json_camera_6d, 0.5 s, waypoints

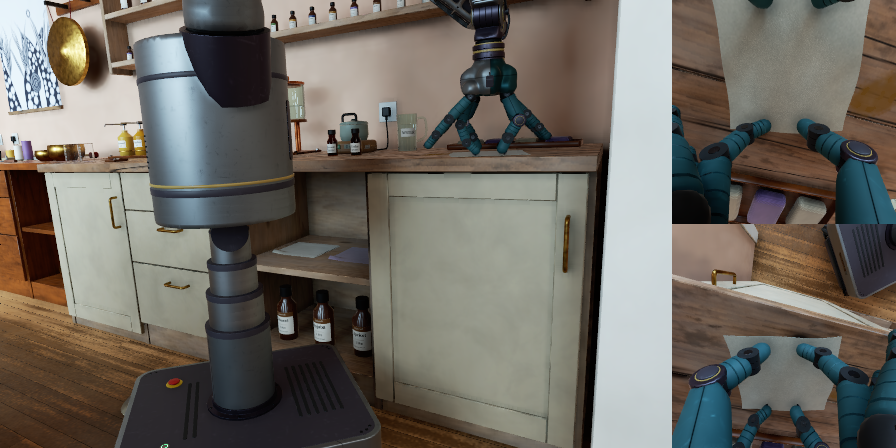R 435 -224 1327, 8 97 25, -96 1 28, 44, tips 0 -38 232, 37 164 206, 0 34 234, -37 164 207. L 493 -262 1495, 3 99 15, -96 -1 27, 44, tips 0 38 232, 37 -164 207, 0 -35 234, -37 -164 207. Camera 992, -5 -98 -20
{"right": {"position": [0.435, -0.224, 1.327], "rotation": [-0.268, 0.258, -0.928, -0.960, 0.007, 0.279], "gripper": 0.044, "thumb": [0.000, -0.038, 0.232], "index": [0.037, 0.164, 0.206], "middle": [0.000, 0.034, 0.234], "ring": [-0.037, 0.164, 0.207]}, "left": {"position": [0.493, -0.262, 1.495], "rotation": [-0.264, 0.153, -0.952, -0.964, -0.010, 0.266], "gripper": 0.044, "thumb": [0.000, 0.038, 0.232], "index": [0.037, -0.164, 0.207], "middle": [0.000, -0.035, 0.234], "ring": [-0.037, -0.164, 0.207]}}

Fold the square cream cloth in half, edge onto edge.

{"right": {"position": [0.435, -0.221, 1.327], "rotation": [-0.270, 0.223, -0.937, -0.961, 0.000, 0.277], "gripper": 0.017, "thumb": [0.000, -0.026, 0.228], "index": [0.037, 0.154, 0.214], "middle": [0.000, 0.016, 0.229], "ring": [-0.037, 0.153, 0.216]}, "left": {"position": [0.494, -0.255, 1.496], "rotation": [-0.265, 0.151, -0.952, -0.963, -0.005, 0.268], "gripper": 0.048, "thumb": [0.000, 0.038, 0.232], "index": [0.037, -0.164, 0.206], "middle": [0.000, -0.038, 0.235], "ring": [-0.037, -0.164, 0.207]}}
